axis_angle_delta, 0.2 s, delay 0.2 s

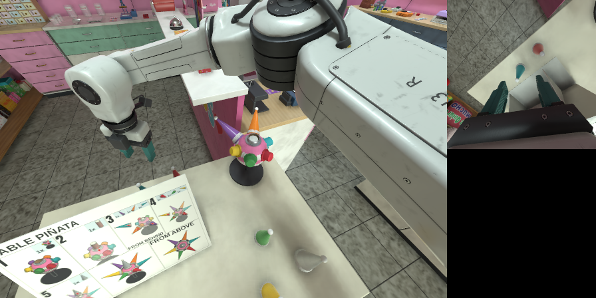R 851 317 1032, 3 10 -99, -46 -88 -10, 60. Base. Head -20 52. Camera 513 170 1399, 58 -21 -79, -34 -94 0

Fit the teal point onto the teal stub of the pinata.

position: -0.1 4.3 -7.1; rotation: -0.92 0.20 -0.34 6.5
base: 0.0 0.0 0.0
head: 0.1 -0.1
